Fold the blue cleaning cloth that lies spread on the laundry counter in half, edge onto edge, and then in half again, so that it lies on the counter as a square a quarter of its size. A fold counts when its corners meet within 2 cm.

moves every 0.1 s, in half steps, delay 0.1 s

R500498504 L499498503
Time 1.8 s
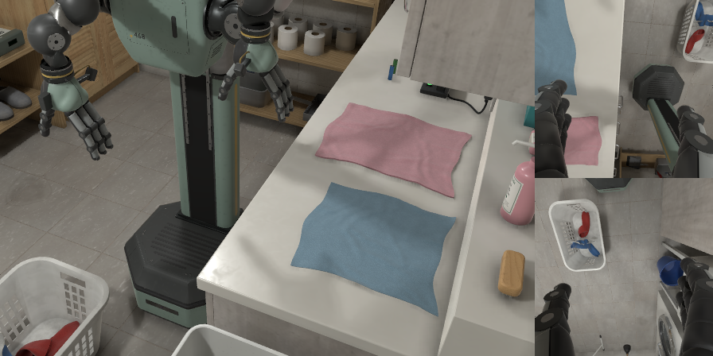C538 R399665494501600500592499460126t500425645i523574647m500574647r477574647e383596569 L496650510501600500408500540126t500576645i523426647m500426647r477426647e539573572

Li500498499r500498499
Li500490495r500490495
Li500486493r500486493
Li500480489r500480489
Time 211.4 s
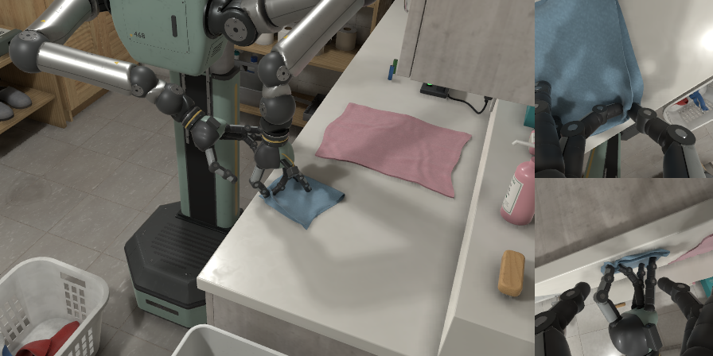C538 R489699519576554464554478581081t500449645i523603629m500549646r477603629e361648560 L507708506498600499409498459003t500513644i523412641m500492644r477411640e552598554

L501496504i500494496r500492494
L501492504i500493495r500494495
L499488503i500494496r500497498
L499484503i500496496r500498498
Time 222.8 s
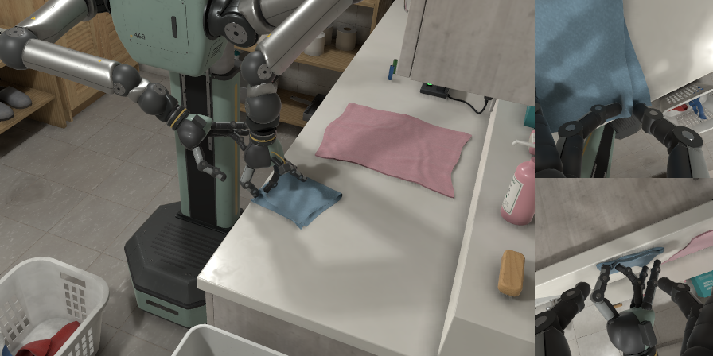C538 R481697519579554471548474584081t500449645i523603629m500549646r477603629e353647562 L502707507503600502413504450004t500517643i523403634m500495642r477403634e545595549

Li500506505m500498502r500506505
Lt500501501m500497502r500507504
Lm500497502r500501500
Lt500502501i500498498m500497502r500497497
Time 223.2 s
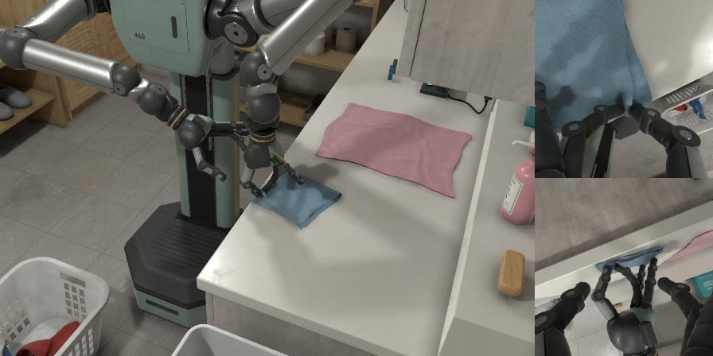C538 R481697519579554471548474584081t500449645i523603629m500549646r477603629e353647562 L502707507503600502413504450006t500517643i523408638m500493644r477411640e545595549

Li500495496r500492494
Lt500488499m500510495r500495497
Lt500486497i500492493m500510495r500495497
Lt500485496i500492493m500509495r500495496
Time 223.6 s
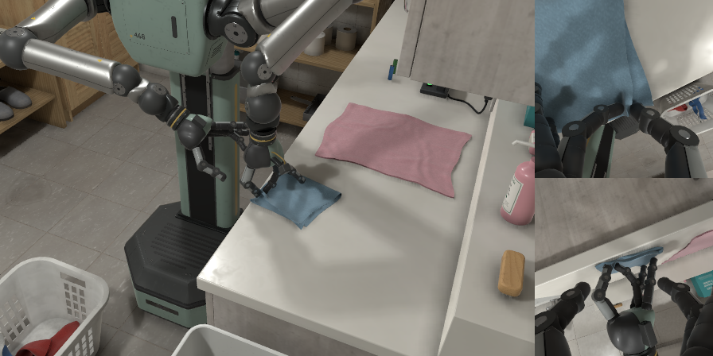C538 R481697519579554471548474584081t500449645i523603629m500549646r477603629e353647562 L502707507503600502413504450001t500513644i523403634m500494644r477407637e545595549

Lt500487495i500493494m500508495r500496496
Lr500495496
hold
hold
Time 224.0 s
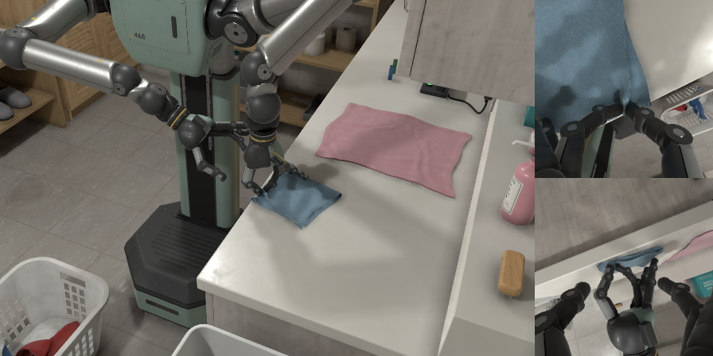C538 R481697519579554471548474584081t500449645i523603629m500549646r477603629e353647562 L502707507503600502413504450001t500510644i523396628m500492644r477404635e545595549

Lr500496496
Lr500496496
Lr500496496
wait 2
L501492504
L504488505
L504484505
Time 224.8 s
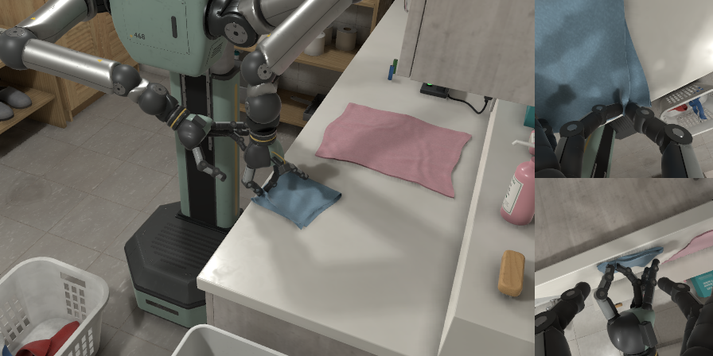C538 R481697519579554471548474584081t500449645i523603629m500549646r477603629e353647562 L502707507503600502413504450001t500510644i523396628m500492644r477404634e546595550

L506484504
hold
L501494504
hold
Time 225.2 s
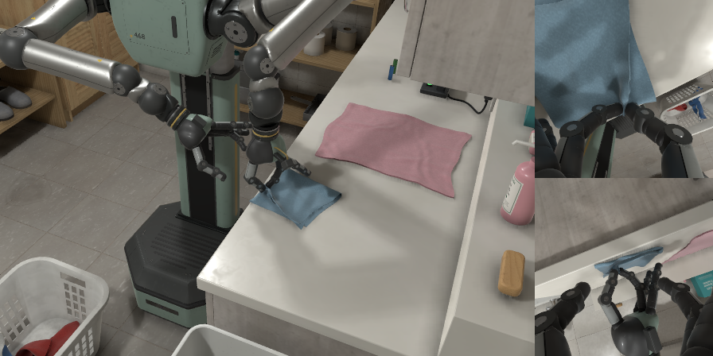C538 R481697519579554471548474584081t500449645i523603629m500549646r477603629e353647562 L503704507503600502413504450001t500510644i523396628m500492644r477404634e546594552

L499498503
L501498502498498501500
L505492502493498509500
L508488505488500519500
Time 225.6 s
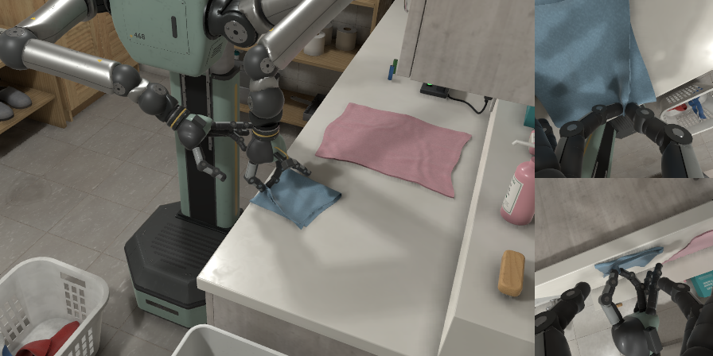C538 R481697519579554471548474584081t500449645i523603629m500549646r477603629e353647562 L504704507502600501414502449001t500510644i523396628m500492644r477404634e549595554

L511488507487500522500
L508492505488500519500
L501494504493500511500
hold
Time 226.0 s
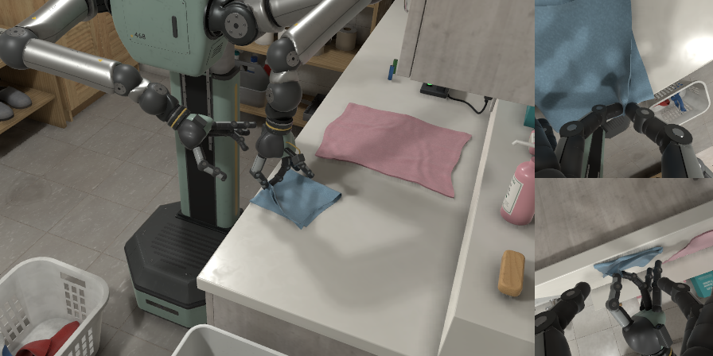C538 R482697519579554471548474584081t500449645i523603629m500549646r477603629e353647562 L505702507487599492415485450001t500510644i523396628m500492643r477404634e559601565

L496498501500500500500
hold
hold
Lt500506501m500498503
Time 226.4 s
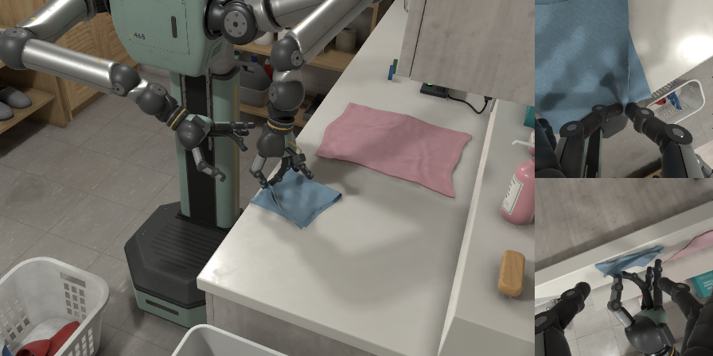C538 R481697519579554471548474583081t500449645i523603629m500549646r477603629e353647562 L505702507487599492415485450001t500510644i523396628m500492643r477404634e559601565

Lt500515502
Lt500520505m500497503
Lt500520504
Lt500520502r500495496
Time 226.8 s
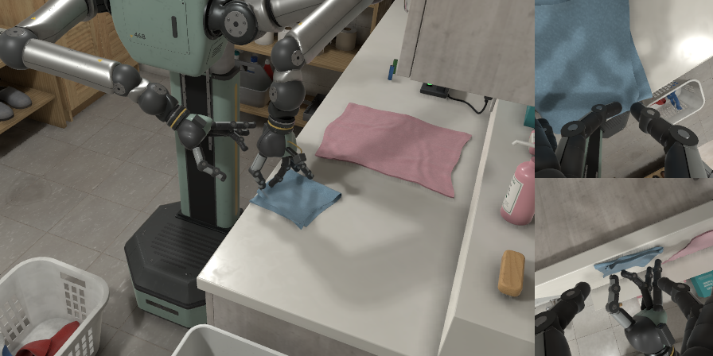C538 R481697519579554471548474584081t500449645i523603629m500549646r477603629e353647562 L505702507487599492415484450013t500520646i523396628m500490646r477404634e559601565

Lt500517500
Lt500516499
R499498503 Lt500515498r500496496
Lt500515497r500496496
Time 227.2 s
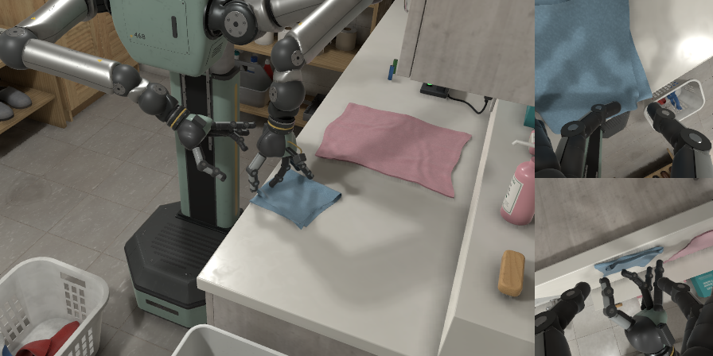C538 R481697519579554471548474584081t500449645i523603629m500549646r477603629e353647562 L505702507487599492415485450034t500541648i523396628m500489647r477400631e559601565

Lr500496496
hold
hold
Lt500477500m500494499r500496496
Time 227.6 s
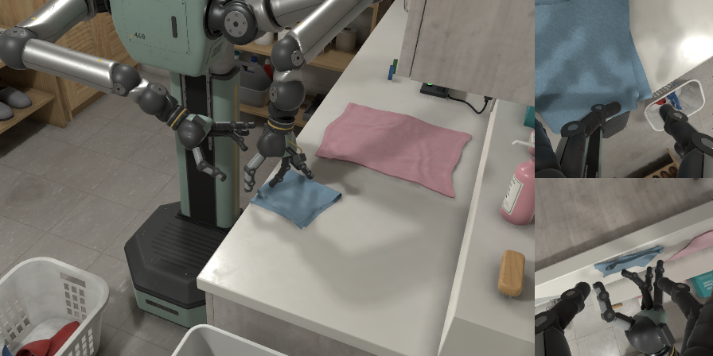C538 R481697519579554471548474584081t500449645i523603629m500549646r477603629e353647562 L505702507487599492415485450048t500555645i523396628m500489647r477398630e559601565

Lt500478500m500492501r500496496
Lt500479500m500491501r500496496
Lt500483499m500490502
Lm500490501
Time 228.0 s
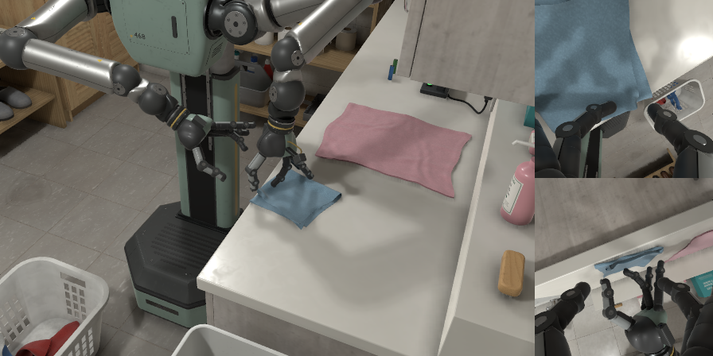C538 R481697519579554471548474584081t500449645i523603629m500549646r477603629e353647562 L505702507487599492415485450036t500534645i523396628m500481647r477397628e559601565

Lm500491501
Lm500491500
Lm500491500
Lm500491500
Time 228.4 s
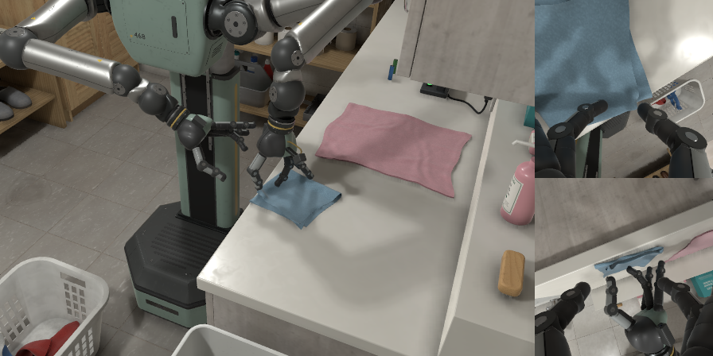C538 R481697519579554471548474584081t500449645i523603629m500549646r477603629e353647562 L505702507487599492415485450036t500526645i523396628m500472648r477396628e559601565

Lm500491499
Lm500491499
Lm500491499
L499498503498502501500m500491499
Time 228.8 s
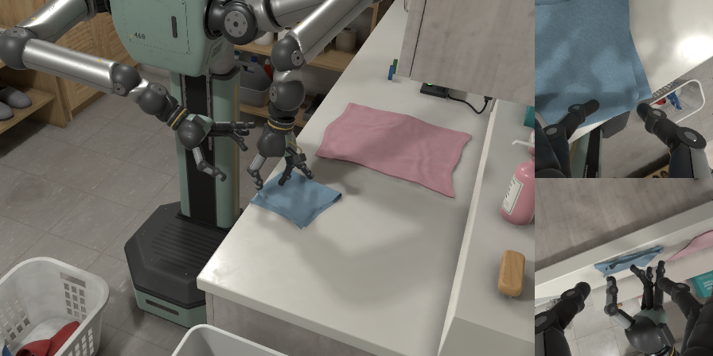C538 R481697519579554471548474584081t500449645i523603629m500549646r477603629e353647562 L505702507487599492415485450048t500525645i523396628m500460648r477396628e559601565

L493502503498506501500m500494499
L487506500499510503500
L487510500501512502500
L492514501500510500500
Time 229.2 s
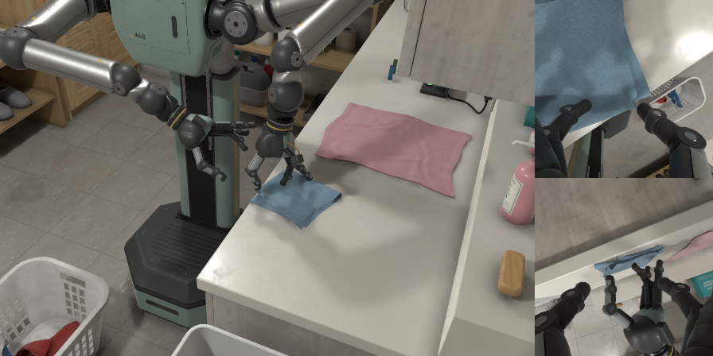C538 R481697519579554471548474584081t500449645i523603629m500549646r477603629e353647562 L504703507485599492413483454054t500525645i523396628m500453647r477396628e559602565

L494514502498508501500
L497508503498506501500
L499502503
hold
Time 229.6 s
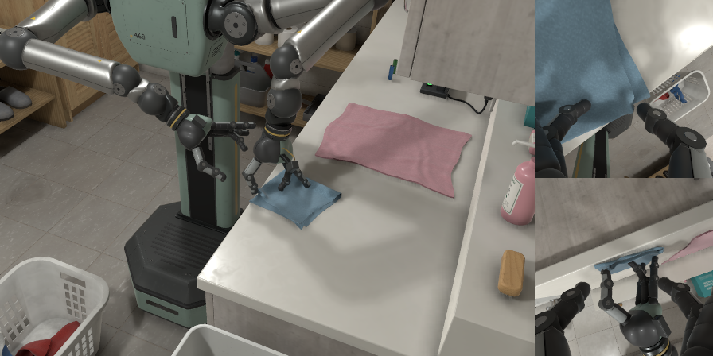C538 R481697519579554471548474584081t500449645i523603629m500549646r477603629e353647562 L502706507484599493410483460055t500525645i523396628m500453646r477396628e559603563

hold
L498502501502500495500
L496504501505500490500
hold
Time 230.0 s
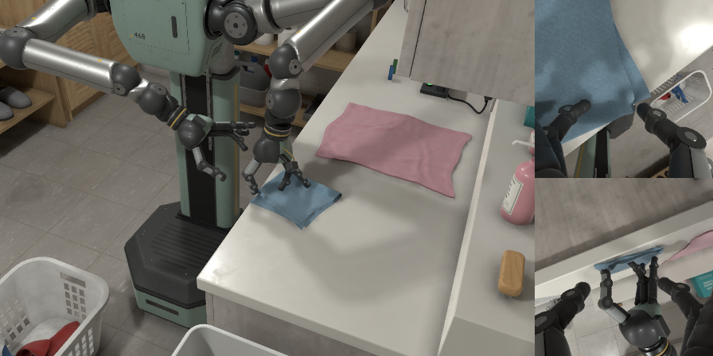C538 R481697519579554471548474584081t500449645i523603629m500549646r477603629e353647562 L502706507487599494410486460054t500525645i523396628m500453646r477396628e557603559

hold
hold
hold
L499500503t500491500
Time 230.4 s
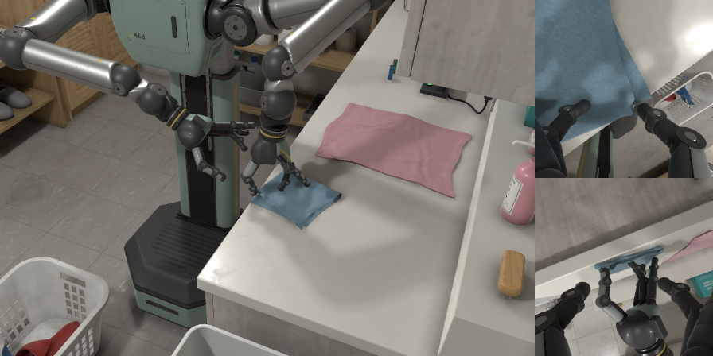C538 R481697519579554471548474584081t500449645i523603629m500549646r477603629e353647562 L502707507489599495409488459055t500525645i523396628m500452646r477396628e557603559

Lt500488500
hold
hold
hold
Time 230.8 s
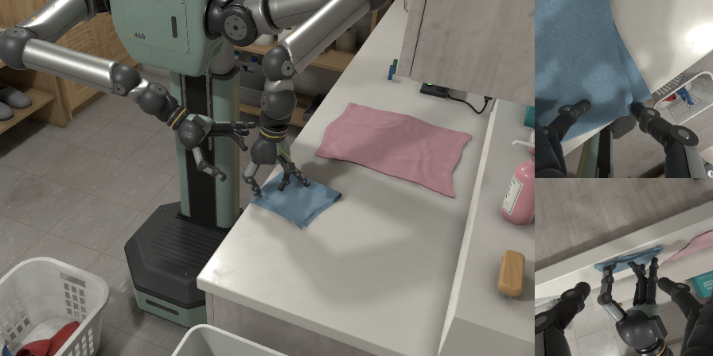C538 R481697519579554471548474584081t500449645i523603629m500549646r477603629e353647562 L502707507489599495409488459045t500515645i523396628m500452646r477396627e557603559

hold
hold
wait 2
L499504503504500492500
L496506501507500485500
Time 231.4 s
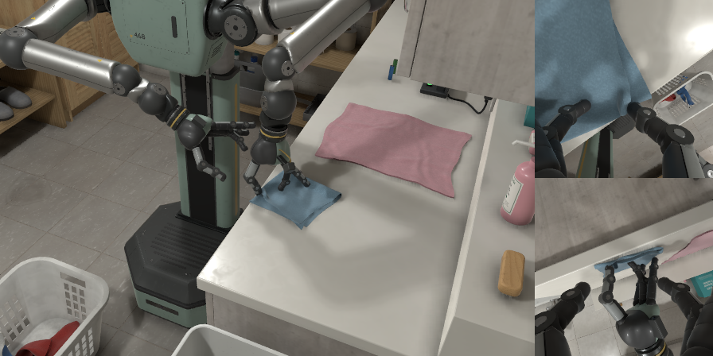C538 R481697519579554471548474584081t500449645i523603629m500549646r477603629e353647562 L502707507492600496409491459042t500513645i523396628m500453646r477396627e556602557

L494508500507500485500
L496508501507500485500
L499504503
hold
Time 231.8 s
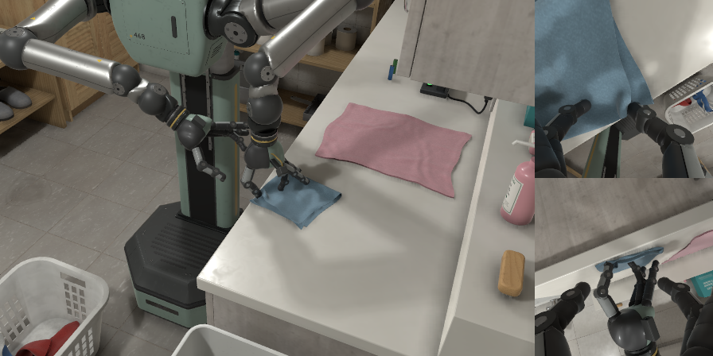C538 R481697519579554471548474584081t500449645i523603629m500549646r477603629e353647562 L502708506503600501409503459042t500513645i523396628m500453646r477396627e549599550

hold
Lt500511500
Lt500512500
Lt500513500
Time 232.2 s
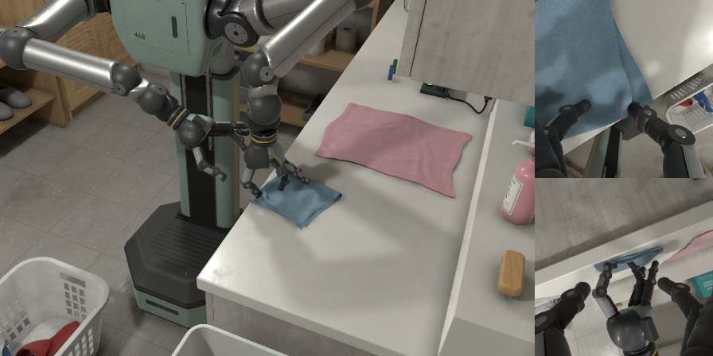C538 R481697519579554471548474584081t500449645i523603629m500549646r477603629e353647562 L502708506502600501409503459047t500518644i523396628m500453646r477396627e548598549

Lt500515501
hold
hold
hold
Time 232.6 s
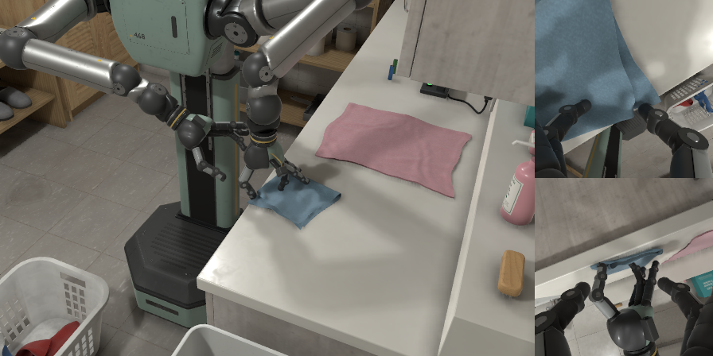C538 R481697519579554471548474584081t500449645i523603629m500549646r477603629e353647562 L502708506502600501409503459057t500528644i523396628m500453646r477396627e548598549

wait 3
Lt500490501
hold
Lt500490501
Lt500488500
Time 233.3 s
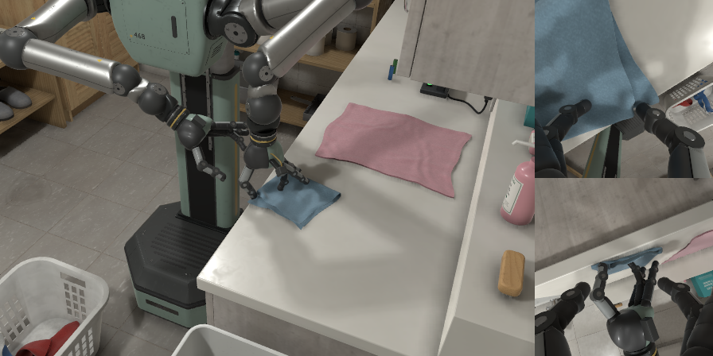C538 R481697519579554471548474584081t500449645i523603629m500549646r477603629e353647562 L502708506502600501409502459051t500521645i523396628m500453646r477396627e548598549

hold
hold
hold
Lt500498500
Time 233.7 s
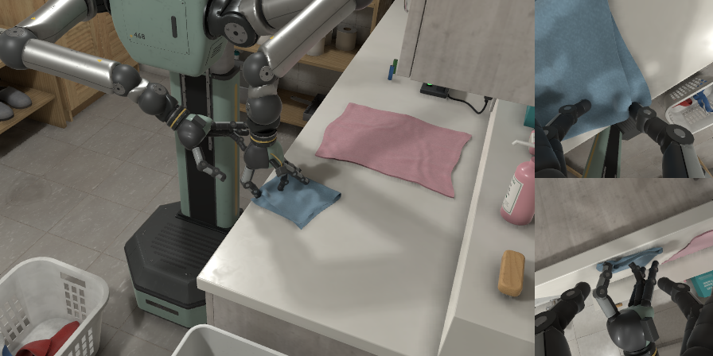C538 R481697519579554471548474584081t500449645i523603629m500549646r477603629e353647562 L502708506502600501409502459041t500512645i523396628m500453646r477396627e548598549

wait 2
L499496503500500496500
L496492501504500492500
L494488500504500492500
L494488500504500492500
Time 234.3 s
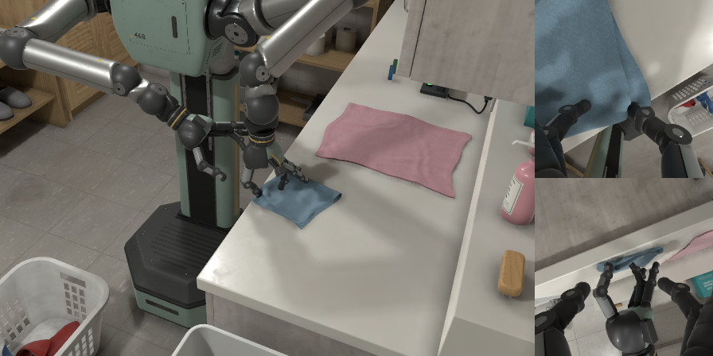C538 R481697519579554471548474584081t500449645i523603629m500549646r477603629e353647562 L502708506506600503409507459041t500512645i523396628m500453646r477396627e544595547

L496490501502500495500
hold
hold
hold
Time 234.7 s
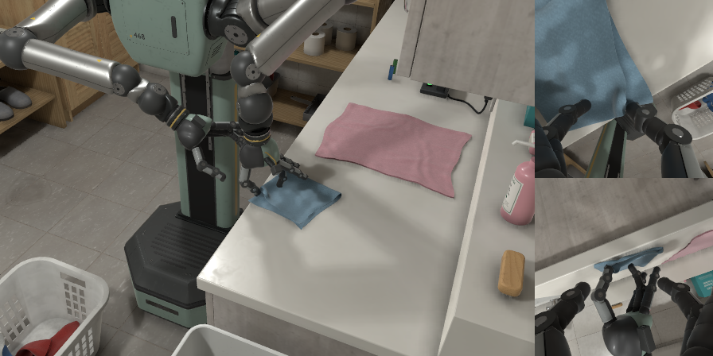C538 R481697519579554471548474584081t500449645i523603629m500549646r477603629e353647562 L501706506509600504409510459041t500512645i523396628m500453646r477396627e541594546

Lt500489495m500512500
Lm500507502
Lt500491496m500513499
Lm500513499
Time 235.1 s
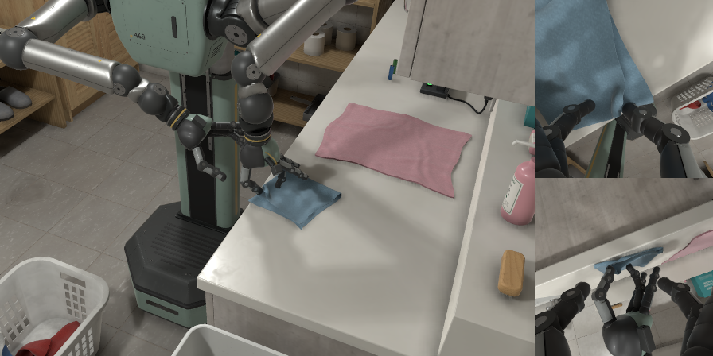C538 R481697519579554471548474584081t500449645i523603629m500549646r477603629e353647562 L501706506509600504409510459026t500504642i523396628m500460647r477396627e542594546

Lm500513498
Lm500512498
Lm500511498
Lm500510499
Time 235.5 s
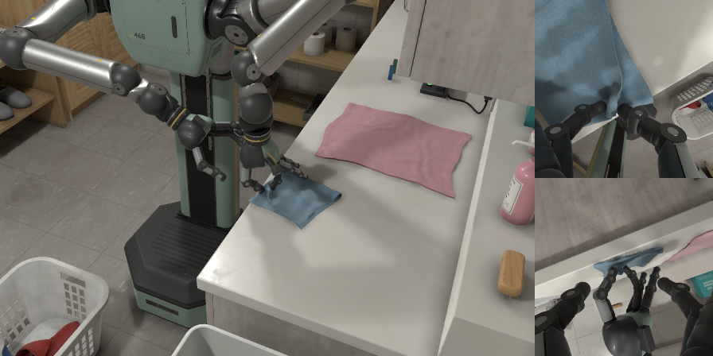C538 R481697519579554471548474584081t500449645i523603629m500549646r477603629e353647562 L501706506509600504409510459009t500501641i523396628m500475645r477396627e542594546

Lm500509499
Lm500509499
Lm500510498
Lm500510497
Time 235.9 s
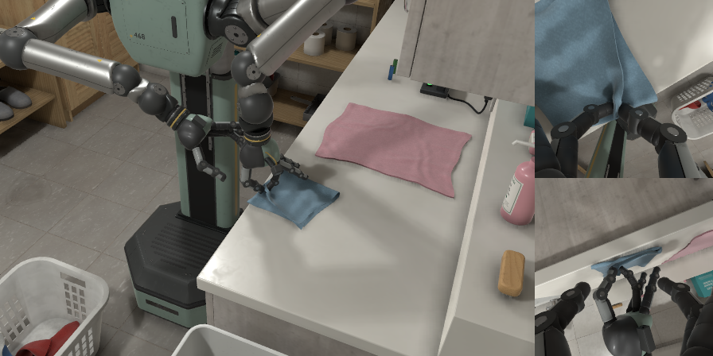C538 R481697519579554471548474584081t500449645i523603629m500549646r477603629e353647562 L501706506509600504409510459001t500503641i523396628m500484645r477396627e542594546

Lm500510497
Lm500510497
R501498502 Lm500510497
R511502494 L499498503499500503500m500511497
R520508484 L500498504498500505500m500511496
R528512479 L501498504496500506500m500511496
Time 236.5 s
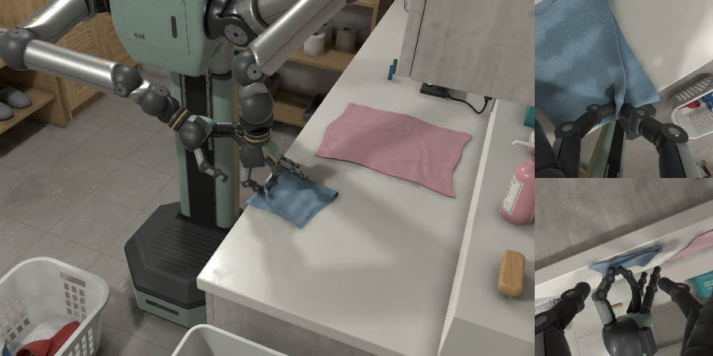C538 R483698517579554471548474584081t500449645i523603629m500549646r477603629e355647561 L501706506507600503409508459001t500504642i523396628m500486645r477396627e543595547

R533512479 L501498504495500508500m500512495
R535510479 L501496504495500508500
R534510481 L501496504496500508500
R535510485 L499498503498500507500
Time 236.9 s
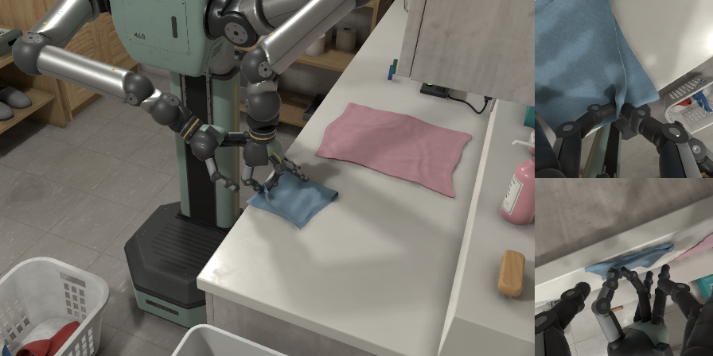C538 R491701512579554472548474584081t500449645i523603629m500549646r477603629e364649559 L501706506501600500409501459001t500505642i523396628m500486645r477395627e549598551

R536510489 L499498503498500505500
R537516495e544508497 L499496503498500505500
R532520501e538508499 L499498503498500505500e515516505
R518518504 Le509514501
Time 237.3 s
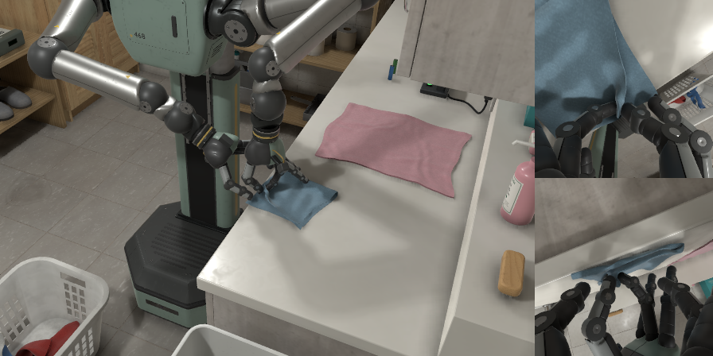C538 R499705510579554472548474584081t500449645i523603629m500549646r477603629e373651559 L501706506496600499409496459001t500505642i523396628m500486645r477395627e552600553

R506514504500500500500
R499506503 L499496503
hold
hold
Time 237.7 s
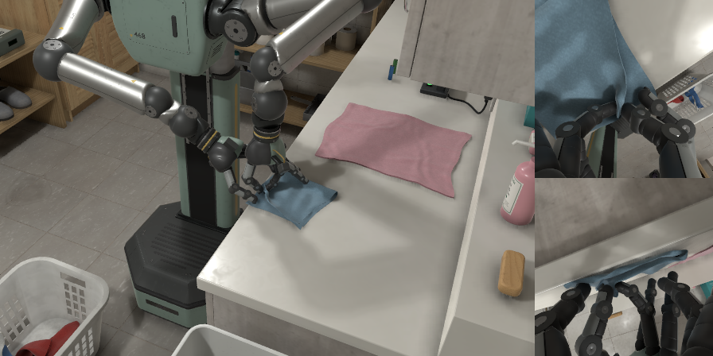C538 R500706510579554471548474584081t500450645i523603629m500549646r477603629e374652559 L501706506496600499409496459001t500505642i523396628m500486645r477395627e553601553

R500502504t500499500
hold
L496496501
Rt500499500 L494494500
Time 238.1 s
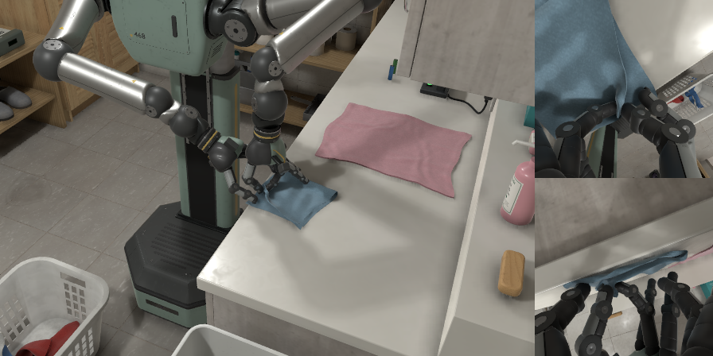C538 R500706510579554471548474584081t500450645i523603629m500549646r477603629e374652559 L501706506496600499409496459001t500505642i523396628m500486645r477395627e553601553

L490492497
L488494496
L488496496
R499504503 L488496496
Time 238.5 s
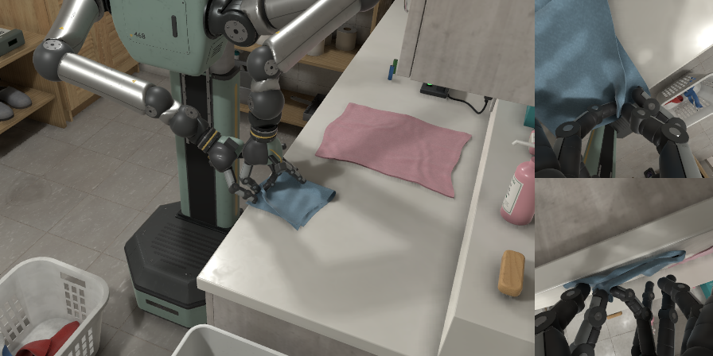C538 R500706510579554471548474584081t500450645i523603629m500549646r477603629e374652559 L499705505496600499409496459001t500505642i523396628m500486645r477395627e551600551

L491498499
hold
hold
hold
Rt500498500 L502498506
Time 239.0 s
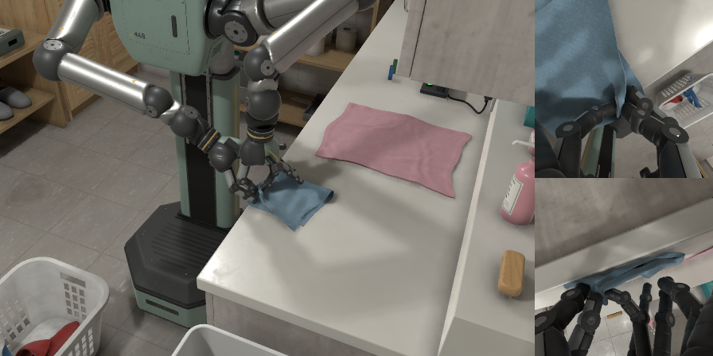C538 R500706510579554471548475584081t500450645i523603629m500549646r477603629e374652559 L498705504496600499409496459001t500505642i523396628m500486645r477395627e550599551

L505498509
L508500510
L509502512
L509504512
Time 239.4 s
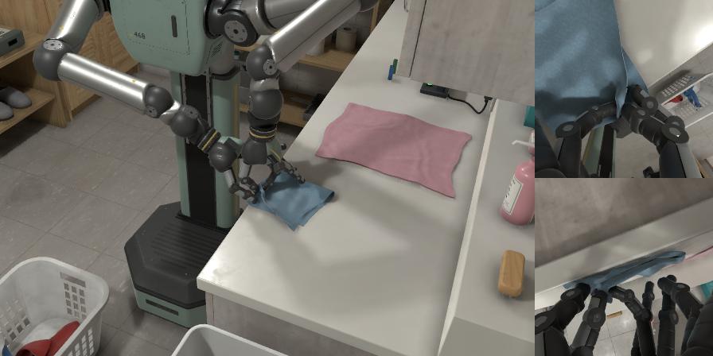C538 R500706510579554471548475584081t500450645i523603629m500549646r477603629e374652559 L499706506496600499409496459001t500505642i523396628m500486645r477395627e552600552

L508504510
L505502509
hold
L499498503
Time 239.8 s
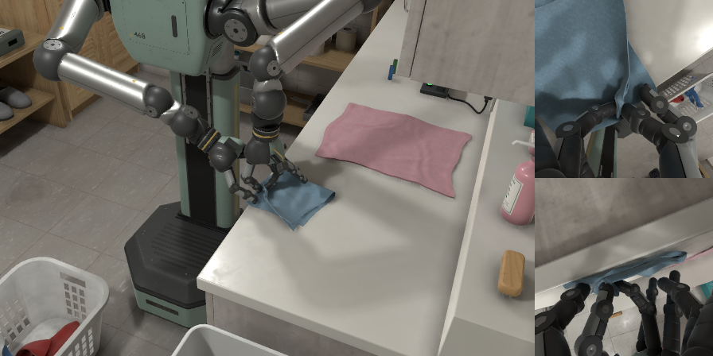C538 R500706510579554471548475584081t500450645i523603629m500549646r477603629e374652559 L501706507496600499409496459001t500505642i523396628m500486645r477395627e553601553

hold
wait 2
L496496500
L492494496
L492494495
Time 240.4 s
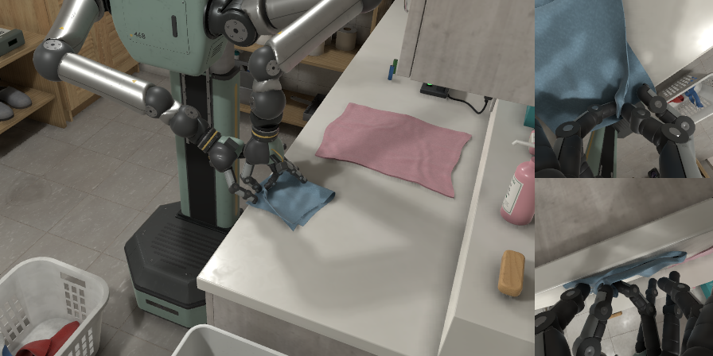C538 R500706510579554471548475584081t500449645i523603629m500549646r477603629e374652559 L500706507496600499409496459001t500505642i523396628m500486645r477395627e553601553

L492494496
hold
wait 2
Lt500507503m500491501
Lm500490502
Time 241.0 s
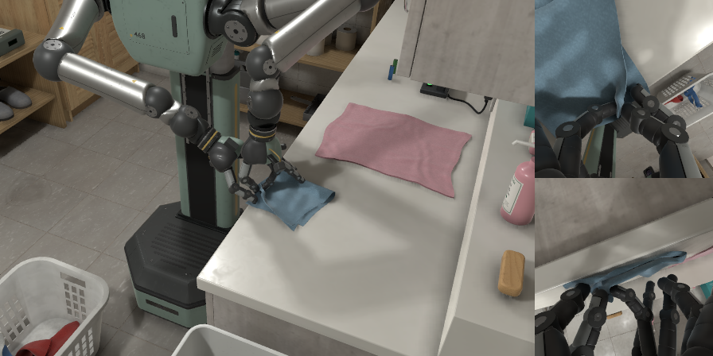C538 R500706510579554471548475584081t500449645i523603629m500549646r477603629e374652559 L499705506496600499409496459001t500505642i523396628m500486645r477395627e551600552

hold
Lt500503501m500490501
Rt500498501 Lm500491500
Lm500491500
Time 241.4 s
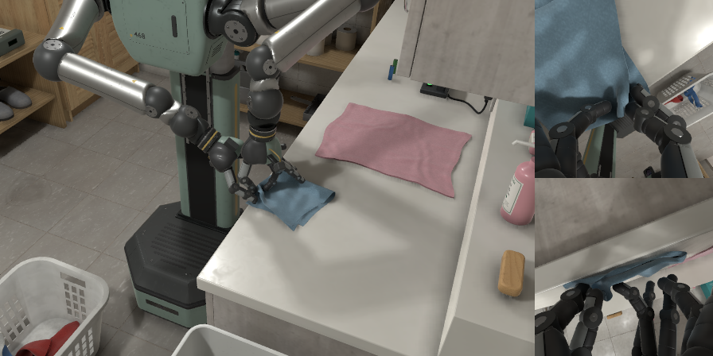C538 R500706510579554471548475584081t500449645i523603629m500549646r477603629e374652559 L499705506496600499409496459017t500510645i523396628m500476647r477395627e551600552

Lm500491500
Rt500498500 Lm500492500
hold
hold
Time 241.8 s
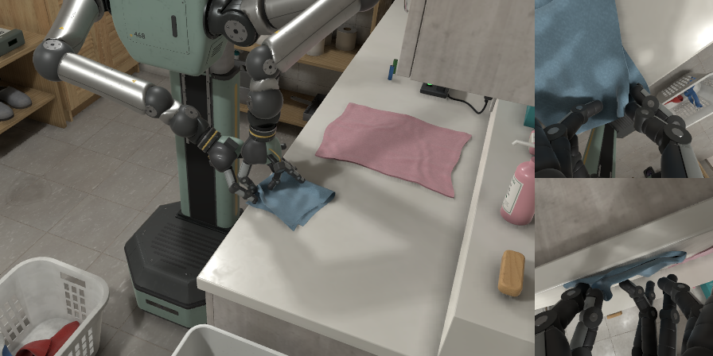C538 R500706510579554471548475584081t500449646i523603629m500549646r477603629e374652559 L499705506496600499409496459028t500511645i523396628m500465647r477395627e551600552

hold
hold
L498492501
L498484501
Rt500498499 L498476501
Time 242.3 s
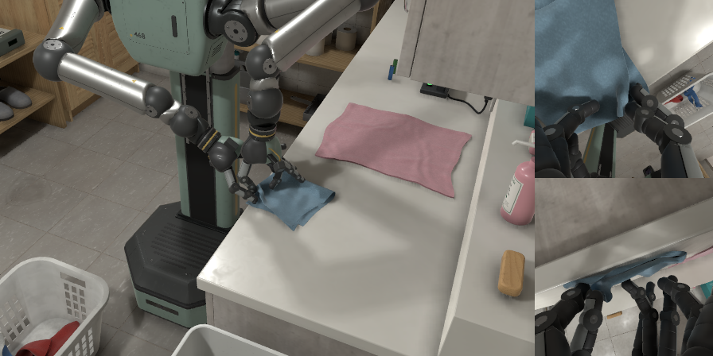C538 R500706510579554471548475584081t500449645i523603629m500549646r477603629e374652559 L499704506496600499409496459030t500511645i523396628m500463647r477395627e551599552

L499470503
L504468505
L509468507
L508480505
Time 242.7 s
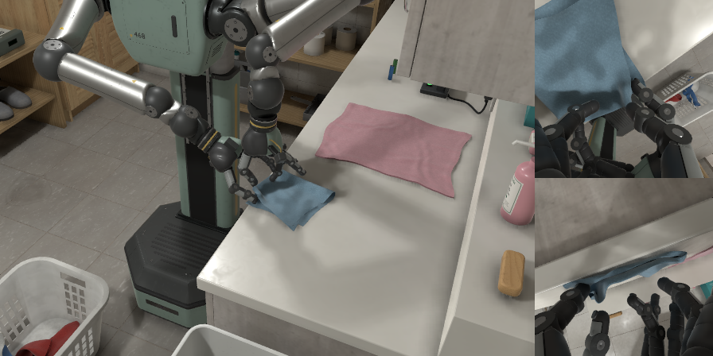C538 R500706510579554471548475584081t500449645i523603629m500549646r477603629e374652559 L500697506496600498409496459031t500511645i523396628m500463647r477395627e552597556

Rt500498500
hold
hold
hold
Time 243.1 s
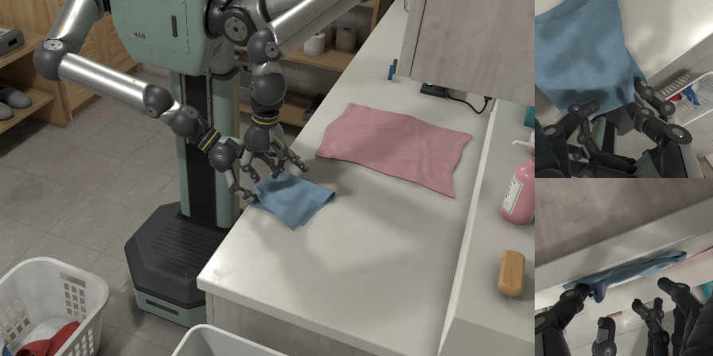C538 R500706510579554471548474584082t500449644i523603629m500549646r477603629e374652559 L500697506496600499409496459031t500511645i523396628m500463647r477395627e552597556

hold
Rt500498501 L510496505499512498500
L521496505499524498500
L528496507499532498500
L529496508501536497500
